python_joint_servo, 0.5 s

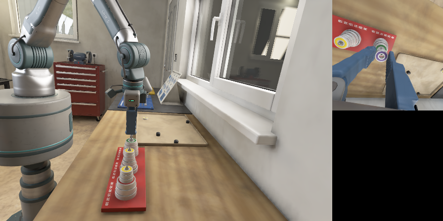R joints 57 36 105 10 43 -42, 336 -420 915, 6 13 -99, 39 91 14, 30. Torso joints 200. Base. Camera 116 -991 1156, 51 81 -27, 86 -51 9
arm.servo_j([0.999, 0.630, 1.840, 0.176, 0.755, -0.729])
arm.gripper.move(0.030)
torso.move(0.200)
base.move(0.000, 0.000, 0.000)

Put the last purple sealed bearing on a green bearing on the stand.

arm.servo_j([0.996, 0.683, 1.841, 0.188, 0.701, -0.740])
arm.gripper.move(0.000)
